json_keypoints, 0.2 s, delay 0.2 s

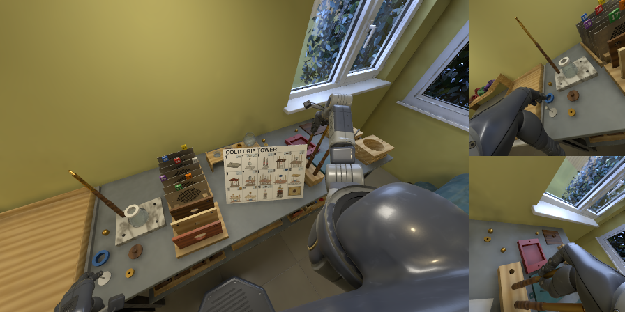R 520 -698 296, 0 0 -100, 70 -72 0, 2, tips 15 34 124, 24 47 125, 6 55 126, -10 41 58, -21 41 52. L 298 296 175, 12 4 -99, -95 -28 -13, 96, tips 15 12 123, 21 -106 124, 4 -106 125, -13 -107 122, -28 -104 102. Base. Head -26 46. Camera 105 -38 784, 63 -30 -72, -44 -90 0
{"right": {"points": [519.8, -698.3, 416.0, 512.9, -690.3, 296.0, 527.9, -705.8, 296.1], "thumb": [14.8, 34.3, 124.3], "index": [23.9, 46.9, 124.6], "middle": [6.4, 54.8, 125.7], "ring": [-9.9, 41.4, 57.6], "little": [-21.4, 41.3, 52.2]}, "left": {"points": [282.7, 291.3, 294.4, 242.5, 279.2, 167.8, 352.7, 312.0, 182.9], "thumb": [15.0, 12.0, 123.1], "index": [21.1, -105.7, 124.2], "middle": [4.0, -106.2, 125.3], "ring": [-12.5, -106.9, 121.6], "little": [-28.2, -104.4, 102.2]}, "base": [0.0, 0.0, 0.000], "head": [-0.450, 0.798]}

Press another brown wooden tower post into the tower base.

{"right": {"points": [520.9, -697.8, 422.6, 514.3, -690.7, 302.6, 528.2, -705.1, 302.7], "thumb": [16.0, 42.7, 121.7], "index": [22.9, 46.1, 124.3], "middle": [6.0, 50.2, 123.6], "ring": [-10.1, 41.0, 58.2], "little": [-21.0, 40.7, 52.6]}, "left": {"points": [282.7, 291.3, 294.5, 242.6, 279.1, 168.0, 352.8, 311.9, 183.0]}, "base": [0.0, 0.1, 0.000]}
